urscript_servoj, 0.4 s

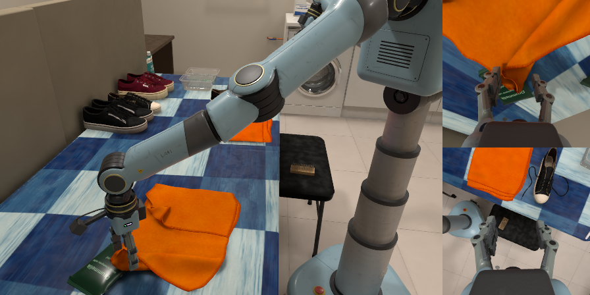R joints 47 5 74 29 -108 -61, 620 -190 1049, 18 39 -90, 94 -35 3, 75. L joints 2 60 25 76 -62 -155, 176 804 788, 3 2 -100, -100 7 -3, 60. Torso joints 533. Camera -406 968 1391, 70 -52 -49, -59 -81 1
servoj([0.8198, 0.0867, 1.2975, 0.5035, -1.8934, -1.0675]) # right
rq_move(72) # right
servoj([0.0423, 1.0472, 0.4356, 1.3187, -1.0798, -2.7105]) # left
rq_move(107) # left
set_torso([0.533])

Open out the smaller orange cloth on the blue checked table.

servoj([0.8209, 0.0869, 1.2942, 0.5036, -1.8918, -1.0684]) # right
servoj([-0.2797, 1.1924, 0.7390, 1.5460, -1.0689, -2.4937]) # left
